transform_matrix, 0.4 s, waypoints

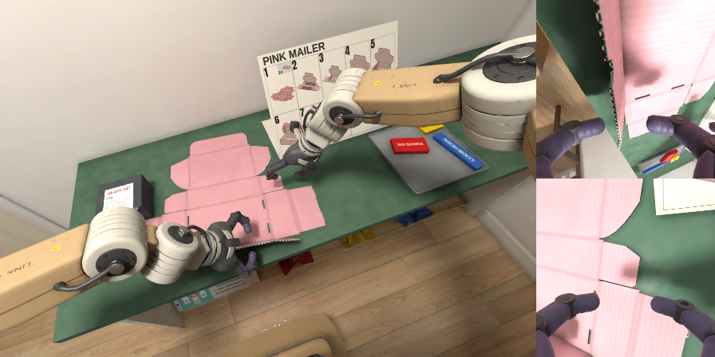R 536 -172 58, 19 34 -92, 0 -94 -35, 50, tips 0 -34 131, 0 32 131. L 390 -36 63, 21 -49 -84, 94 -12 31, 40, tips 0 28 130, 0 -28 130. Base. Camera 179 -48 610, 55 -12 -83, -31 -95 -7
right matrix: 0.981 -0.004 0.194 0.536 -0.071 -0.938 0.341 -0.172 0.181 -0.348 -0.920 0.058; gripper: 0.050; thumb: 0.000 -0.034 0.131; index: 0.000 0.032 0.131
left matrix: 0.250 0.945 0.211 0.390 0.861 -0.117 -0.495 -0.036 -0.443 0.306 -0.843 0.063; gripper: 0.040; thumb: 0.000 0.028 0.130; index: 0.000 -0.028 0.130
base: 0.000 0.000 0.000

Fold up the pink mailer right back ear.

right matrix: 0.981 -0.004 0.194 0.536 -0.071 -0.937 0.341 -0.171 0.180 -0.349 -0.920 0.059; gripper: 0.049; thumb: 0.000 -0.034 0.132; index: 0.000 0.033 0.131
left matrix: 0.283 0.920 0.272 0.393 0.854 -0.113 -0.507 -0.031 -0.436 0.376 -0.818 0.037
